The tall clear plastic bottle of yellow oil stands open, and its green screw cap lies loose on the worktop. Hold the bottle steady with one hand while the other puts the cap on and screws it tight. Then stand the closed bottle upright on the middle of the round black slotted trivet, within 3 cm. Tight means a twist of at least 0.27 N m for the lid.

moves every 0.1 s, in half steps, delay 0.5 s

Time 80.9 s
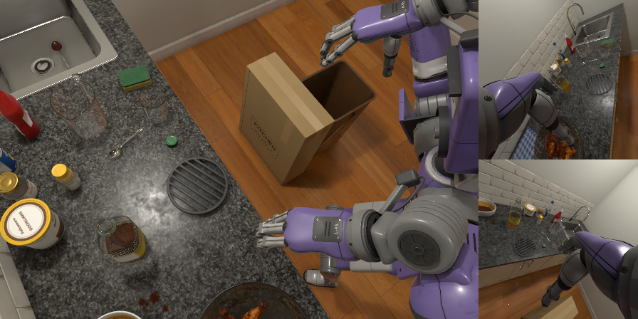C565 R562621356500600500402500520096t515488623i521606624m504606625r487607622e601614413 L534640280500600500598500480096t515512623i521394624m504394625r487393622e596619216

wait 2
Ri501500500r500489501
Ri502500500m501500500r500458494
Ri502500500m502500500r502437467
Rr503451448
Rr502480458
Rr501497480
Rr500499493
Ri500498501r500500495
R494504501t500506501i500491501m500494500 L496502499502500500500
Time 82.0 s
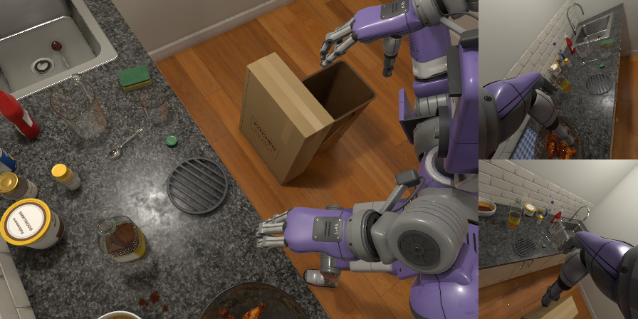C565 R562621356500600500402500520096t515488623i523605624m505606625r489549601e601614413 L534640280500600500598500480096t515512623i521394624m504394625r487393622e596619216

R484512502t500511501i500486501m500488500 L487506499504498501500
R468524505t500512501i501488500m500488500 L470514495508496500500
R451538509t500513500i501490500m500488500 L453520492512494499500
R435554511500500502500t500512500i500496500m500488500 L440526489516492500500
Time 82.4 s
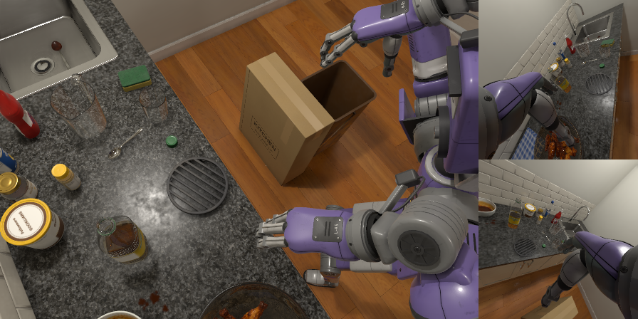C565 R562621356500600500402500520096t515488623i523605624m506606625r490540568e601614413 L534640280500600500598500480096t515512623i521394624m504394625r487393622e596619216

R423566512t500506500i500496500m500495500 L431532487521490501500
R419570512t500504500i500496500m501495500 L429534487523490503500
R417572513t500508500i500496500r500500499 L426534488523490503500
R417572513500500502500t500502500i500499500m500498500r501500500e473538508 L424532489521490503500
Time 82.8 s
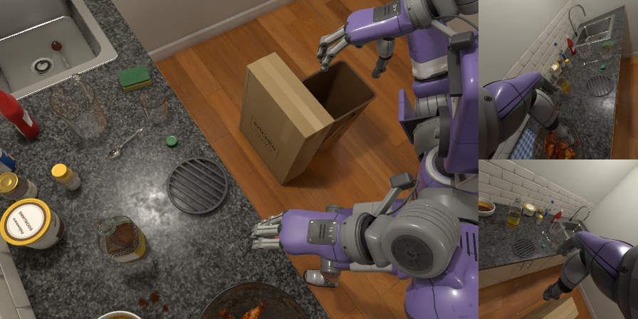C565 R558625357500600500402500520077t515500624i524591626m506594625r490540566e598617414 L529642279500600504598501482096t515512623i521394624m504394625r487393622e594621215

R414572511t500506500i500497500m500496500r500500499e475536506 L426532488521490503500
R417570513499500504500t500498500i500499500m499500500r500500501 L429532487523490501500
R416572517i500500499m500501500 L427532488523490501500
R414570518i500501500 L426532488523488503500
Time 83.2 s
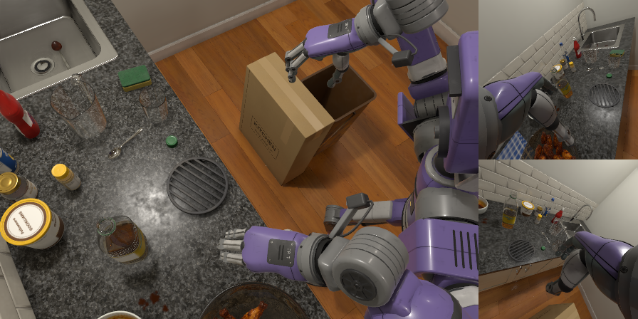C565 R541639359500600500402500520060t515509624i524584626m506585625r490540566e591626417 L515648277498598520599504489096t515512623i521394624m504394625r487393622e589627213

R415564515500500502500t500498500 L426530490523490503500
R416562511 L425530486523490503500
R418562509 L427530486521490503500
R414568509501500504500 L427532486523488503500
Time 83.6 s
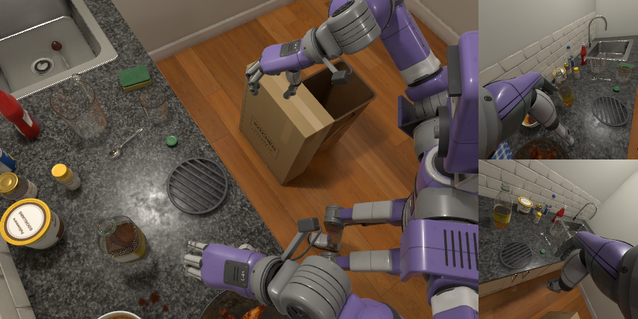C565 R523654362498600500402498520054t515513624i524582626m506582625r490540566e585634417 L499655275496594535600506498096t515512623i521394624m504394625r487393622e583631214

R413572514 L427534488523488503500
R416570517 L429538487523490503500
R420568518 L433544487523490503500
R423572514499500504500 L440548489525488502500
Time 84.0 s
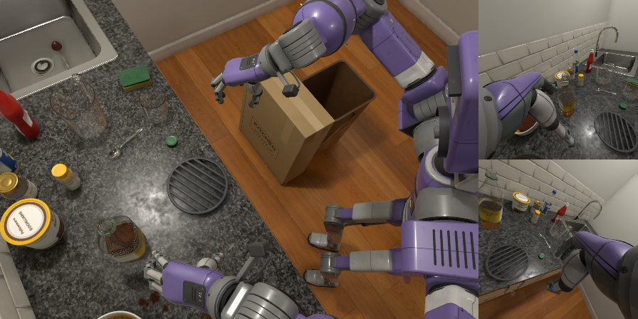C565 R505668365498600500402498520058t515511624i524583626m506584625r490540566e577642414 L482662273491586550600507506096t515512623i521394624m504394625r487393622e576635216

R427580511 L450548495527486502500
R432586509 L456548498527488502500
R438592508 L460550497525488502500
R448588506501500504500 L465548498523488503500
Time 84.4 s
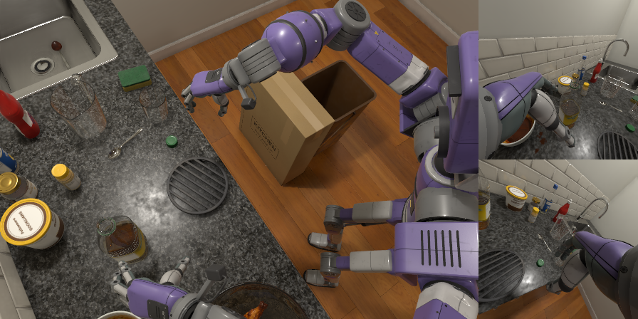C565 R486684368498600501402497520058t515510624i524583626m506584625r490540566e570651407 L467669270486577563599506515096t515512623i521394624m504394625r487393622e567641219

R458582504 L471544498523490501500
R470562503 L479534497516492500500
R481540504 L487522495511494502500
R489518505 L493508497507496503500
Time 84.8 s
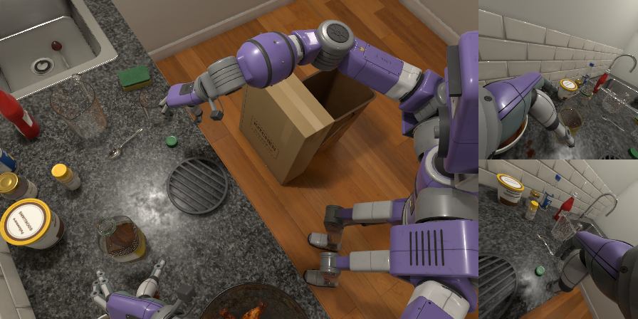C565 R471701370497600500402497519058t515510624i524583626m506584625r490540566e564661398 L456679270479563575597503524096t515512623i521394624m504394625r487393622e562650221

hold
hold
L500502500
hold
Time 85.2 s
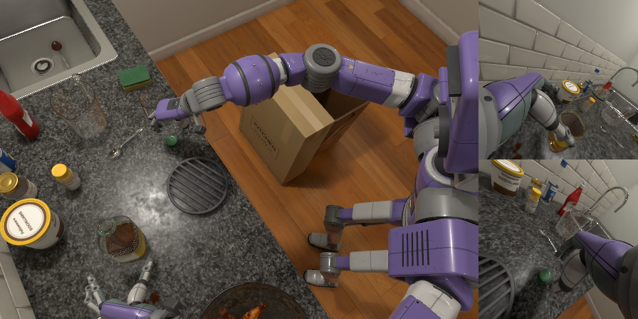C565 R463717371496600501402496519058t515510624i524583626m506584625r490540566e561669391 L450687269473552581595500531096t515512623i521394624m504394625r487393622e559658222

hold
R500500500 L500500502
R498504500 L498504509
R498512500 L495508515
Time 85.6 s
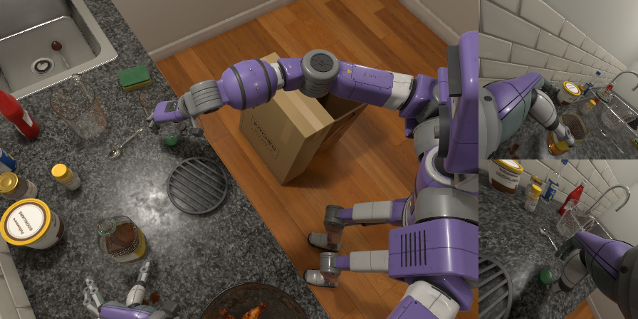C565 R462719372495600501402495519058t515510624i524583626m506584625r490540566e560669390 L449688269472550582595500532096t515512623i521394624m504394625r487393622e559659222

R498524500 L490518529
R498532500 L487526542
R498538498 L483532551
R497540497 L483536553
R498540498 L485532551
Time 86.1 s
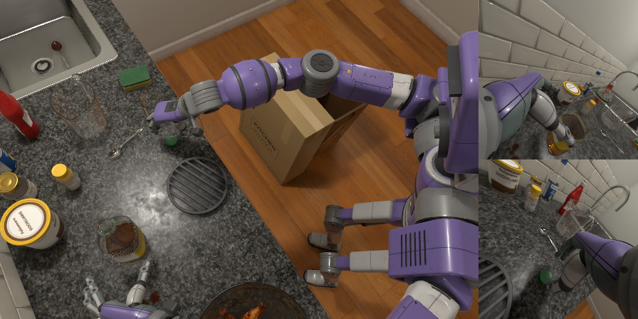C565 R462719372495600501402495519058t515510624i524583626m506584625r490540566e560670390 L449689270472550582595501532096t515512623i521394624m504394625r487393622e558659223

R498534500 L487528544
R498524502 L493520532
R498514500 L495512522
R498506500 L498504509
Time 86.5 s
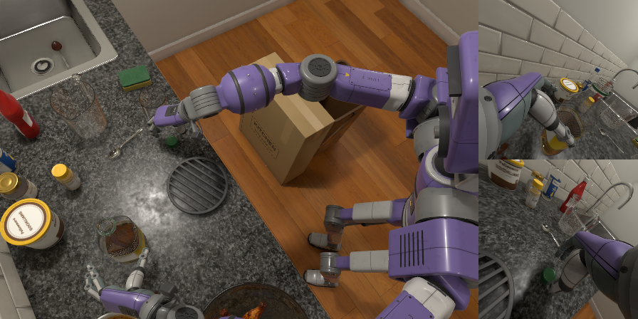C565 R462726372495600501402495519058t515510624i524583626m506584625r490540566e560674388 L446694279472550582595500532096t515512623i521394624m504394625r487393622e553661229

hold
L500500500
hold
Rt500503500i500497500m500497500 Lt500498501i500502501m500503500r500503500
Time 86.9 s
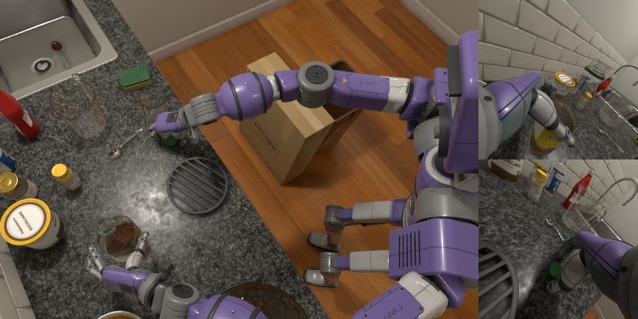C565 R461733372495600501402495519058t515510624i524583626m506584625r490540566e560677386 L444700288472550582595500532096t515512623i521394624m504394625r487393622e550662234

Rt500505500i500495500m500495500 Lt500496501i500505501m500505500r500505500
Rt500505500m500495500 Lt500496501m500505500r500505500
Rt500505500i500495500m500495500 Lt500494501i500506500m500505500r500505500
Rt500504500i500495500m500495500 Lt500494500i500505500m500505500r500505500
Rt500504500i500494500m500495500 Lt500495500i500505500m500505500r500505500
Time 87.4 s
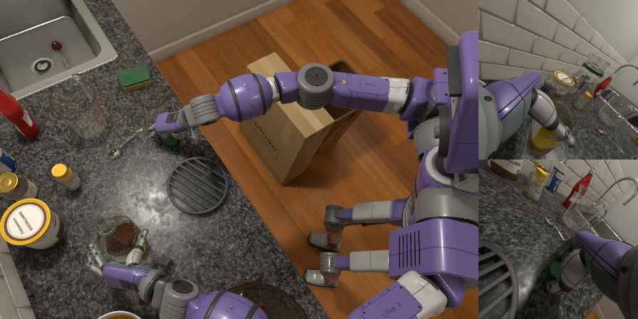C565 R461733372495600501402495519058t515510624i524583626m506584625r490540566e560677386 L443700289472550582595500532096t515512623i521394624m504394625r487393622e549662234

Rt500504500i500494500m500495500 Lt500496500i500505500m500505500r500505500
Rt500504500i500494500m500495500 Lt500495500i500505500m500505500r500505500
Rt500504500i500494500m500495500 Lt500499500i500505500m500505500r500505500
Rt500505500i500494500m500495500 Li500505500m500505500r500505500
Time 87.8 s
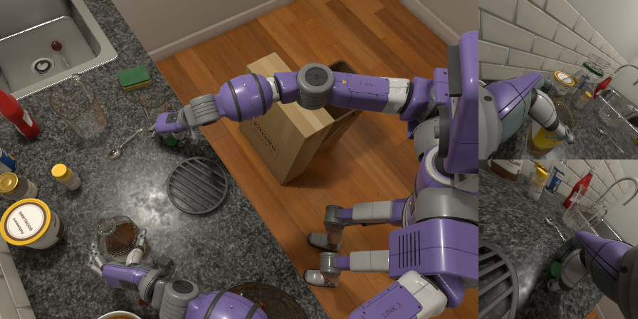C565 R461733372495600501402495519047t515515624i524577626m506577625r490540566e560677386 L443700289472550582595500532089t515505625i521402625m504400625r488400622e549662234

Rt500505500i500494500m500495500 Li500501500m500505500r500505500
Rt500501500i500498500m500497500 Li500499500m500505500r500505500
Rt501514497i499493498m500494498r500500498 Lt500493501i500504500m500501500r500505500
Rt502528492i498487496m499488495r500500497 Lt500477500i500513500m500505499r500503500
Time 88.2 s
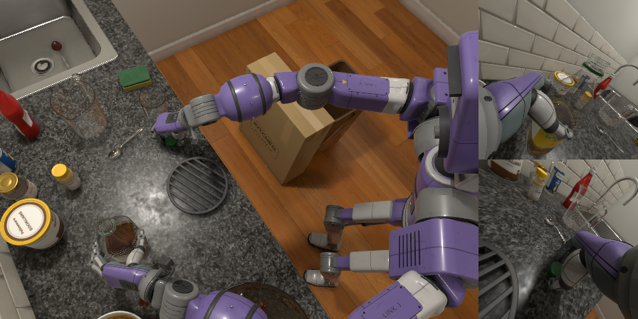C565 R461733372495600501402495519036t515519625i524569626m506571625r490540566e560677386 L443700289472550582595500532078t515501624i521408625m504407625r488407622e549662234

Rt504538486i497482493m499483492r500500497 Lt501463498i500520499m500509499r500504500
Rr500500497 Lt502459496i499522499m500511499r500506500
Rt504537486i497480493m500482492r500500497 Lt502459495i499523498m500512499
Rr500500497
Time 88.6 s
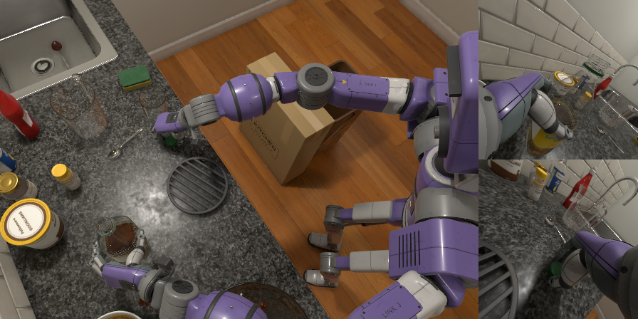C565 R461733372495600501402495519031t515520625i524565626m506567626r490540566e560677386 L443700288472550582595501532077t515502624i521409625m504411625r488412621e549663234

Rr500500497 Lr500506500
Lt502461495
R500498500r500501497
R500490498
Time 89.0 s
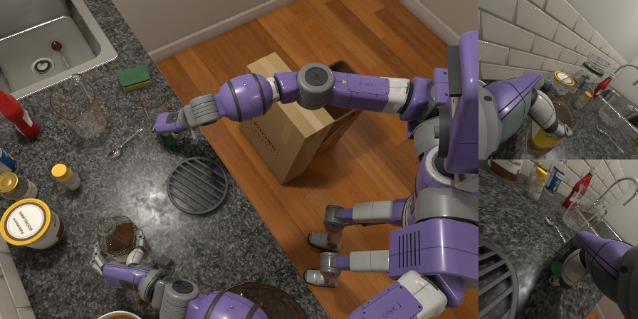C565 R461733372495600501402495519027t515523624i524564625m506566625r490540562e560677386 L443700289472550582595501532071t515498625i521412625m504412625r487413622e549663234

R502476498
R505450495500496500500r500501499
R509424494500494500500
R515408493500492500500
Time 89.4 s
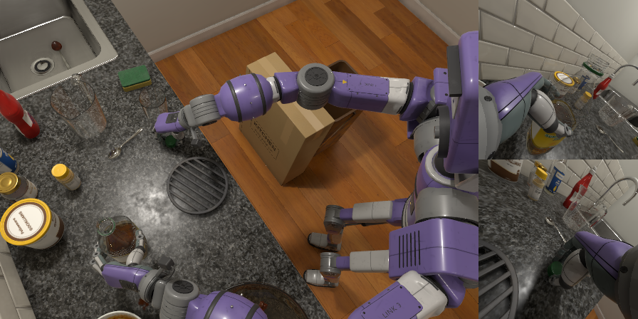C565 R461733372495600501402495519027t515523624i524564626m507566625r490541559e560677386 L443700288472550582595501532071t515498625i521412625m504412625r487413622e549663234

R518396490500490500500 L500498500
R518394490500486500500 L500488502
R516394488500486498500 L504472507
R518394488500486498500 L517446519500504500500
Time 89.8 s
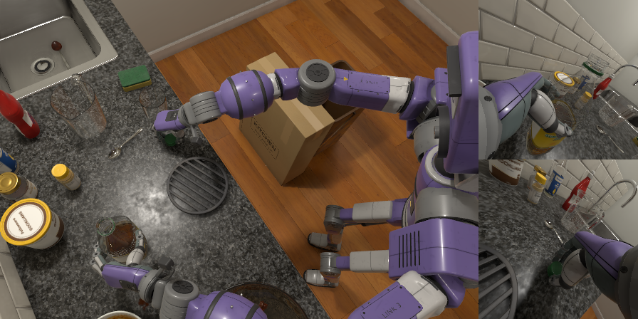C565 R462725371495600501402495518027t515523624i524564626m507566625r490542557e560672389 L443700288472550582595501532071t515498625i521412625m504412625r487413622e549663234

R522390487500484500500 L533432536500510500500
R526390488500484500500 L552448558500518500500
R526394486500486498500 L563478580500526500500
R521394485498486498500 L568494589502532500500
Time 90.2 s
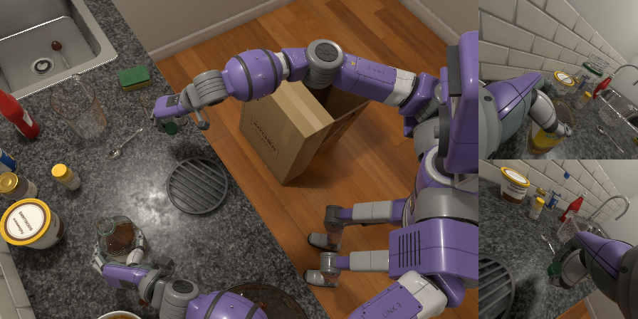C565 R465703369494600501401494509027t515523624i524564626m507566625r490542556e562661395 L444699289472550582595500532071t514498625i520412625m503412625r487413622e550660234

R520394481500486500500 L568496589502532500500
R528396477500484500500 L566496583500532500500
R538404467500480500500 L566496583500532500500
R550432458500476500500 L565498579502530500500
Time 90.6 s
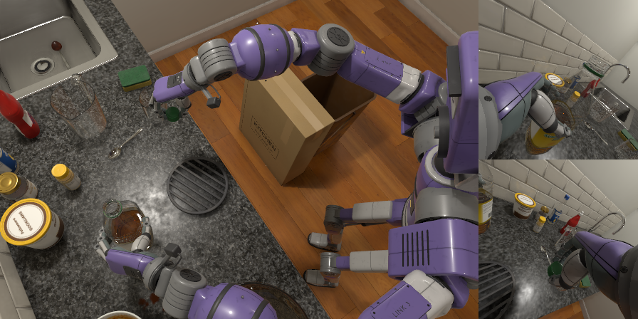C565 R470680366494600500400494498027t515523624i524564626m507566625r490542556e564650395 L452689299480551584597500523071t514498625i520412625m503412625r487413622e552652233

R563458451500472500500 L567498579502530500500
R565482454500470500500 L567500577500530500500
R559504460500472498500 L562504574500528500500
R542520470500482498500 L557510569500524500500
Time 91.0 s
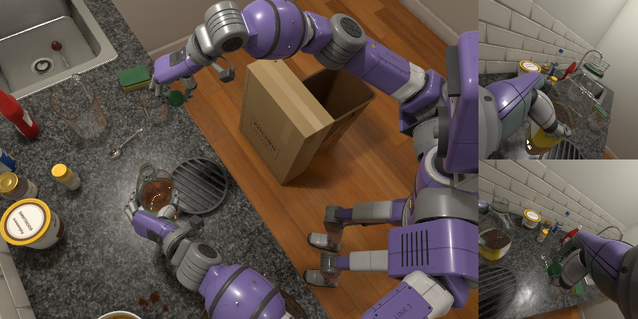C565 R475657362495600499401495486027t515523624i524564626m507566625r490542556e566639390 L467689318500551586600500499071t514498625i520412625m503412625r487413622e551654233

R527526482500492498500 L546514559502520500500
R515522493 L535510543502516500500
R505518497498498498500 L522504526500510500500
L511498512500504500500t505461495m501512498
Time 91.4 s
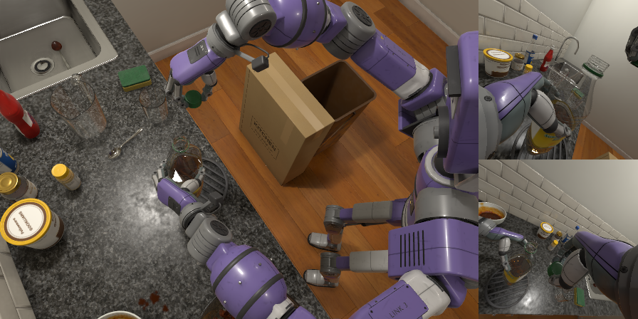C565 R488650352494600499406494466027t515523624i524564626m507566625r490542556e569638397 L481689335519550584597500478071t514498625i520412625m503412625r487413622e548657237

hold
hold
hold
R500502500498500498500
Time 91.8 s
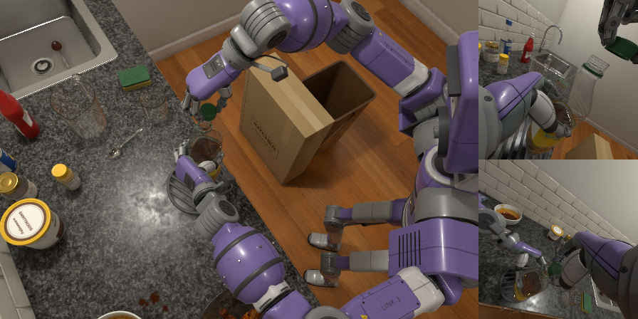C565 R493654348495600498408495461027t515523624i524564626m507566625r490542556e570640401 L491692346531550581593500465071t514498625i520412625m503412625r487413622e546660241

R498504502495500497500
R495506503495500497500
R495506503496500499500t505538486r500501499
R498506500
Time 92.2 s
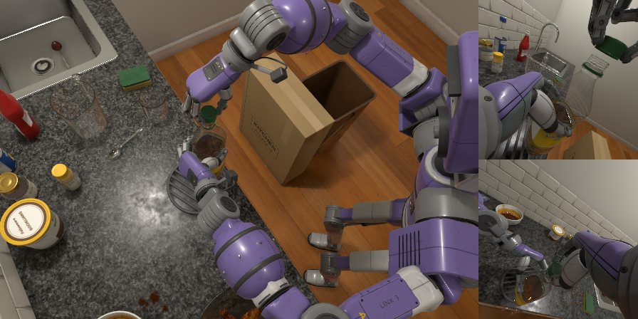C565 R493655348496600497408495460027t515523624i524564626m507566625r490542556e570641401 L492692347531550581593500464071t515498625i520412625m504412625r487413622e546660242

R500504500498500498500
hold
R502502500500500500500
hold
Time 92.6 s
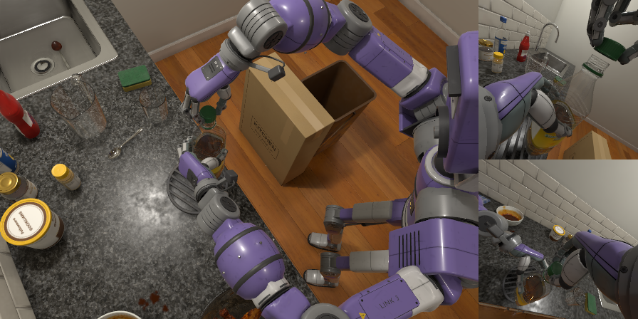C565 R492656349497600494408495460027t515523624i524564626m507566625r490542556e569642401 L492692347531550581593500464071t515498625i520412625m504412625r487413622e546660241

hold
hold
R502498500
R502498502 Lt503461495
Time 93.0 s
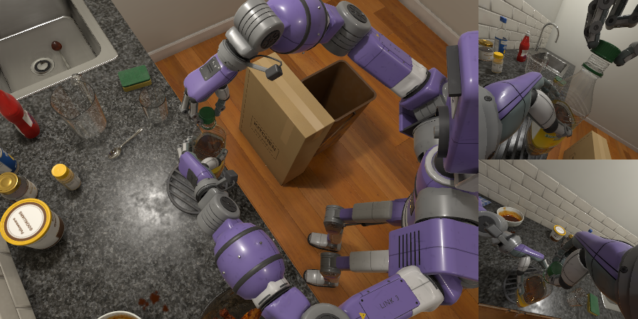C565 R492657349498600493408495460027t516523624i524564626m507566625r490543556e569642401 L492692347531550581593500464071t515498625i520412625m504412625r487413622e546660241

hold
hold
R502500500
hold
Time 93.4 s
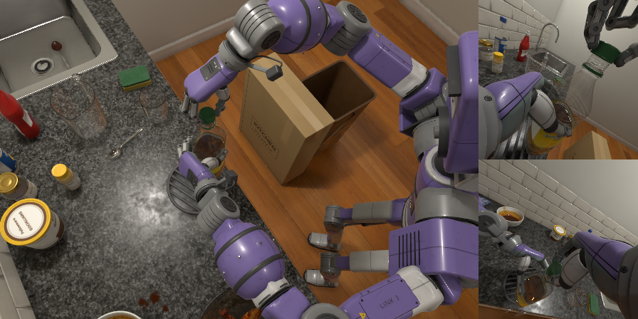C565 R492657349498600493408495460027t516523624i524564626m507566625r490543556e569642401 L492692347531550581593500464071t515498625i520412625m504412625r487413622e546660241

hold
R502498500
R503498497
hold
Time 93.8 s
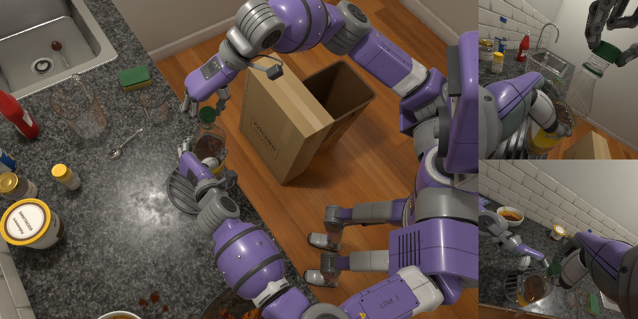C565 R492657349498600493408495460027t516523624i524564626m507566625r490543556e570642402 L492692347531550581593500464071t515498625i520412625m504412625r487413622e546660241

hold
hold
hold
hold
